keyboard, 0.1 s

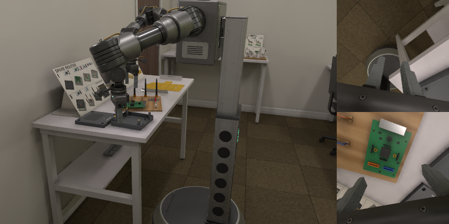R -212 436 1691, 0 100 0, 57 0 -82, 102. L -208 473 1206, -1 100 0, -38 0 92, 30. Base. Camera 596, 1 34 94, 100 -2 0

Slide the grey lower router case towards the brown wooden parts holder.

R> f13 w4 e5 L> d1 f6 w26 e6
